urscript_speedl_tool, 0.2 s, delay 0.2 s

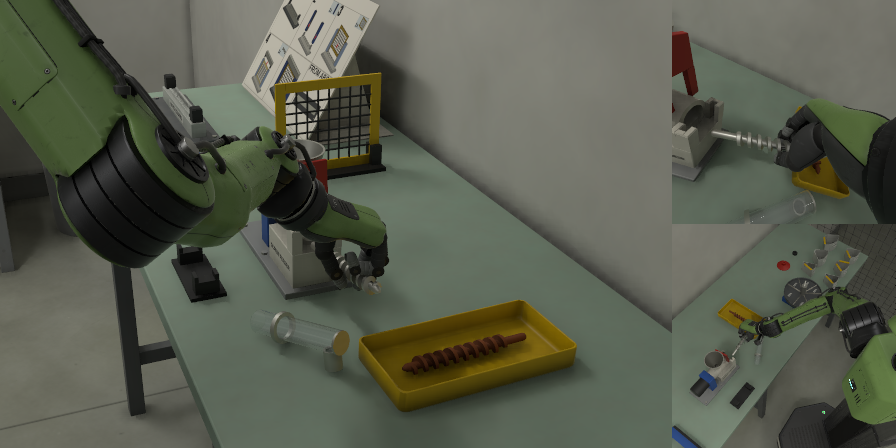R 26 533 924, 4 98 19, 96 -9 26, 6, tips 15 34 125, 24 57 126, 6 53 125, -10 40 65. Camera 615, 1 45 90, 100 -1 0

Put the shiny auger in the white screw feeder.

speedl(in_tool([0.001, -0.002, 0.003, 0.04, 0.14, 0.16]), a=5)
rq_move(248)
set_thumb([0.000, 0.000, 0.000])
set_index([0.000, 0.000, 0.000])
set_middle([0.000, 0.000, 0.000])
set_ring([0.000, 0.000, 0.000])
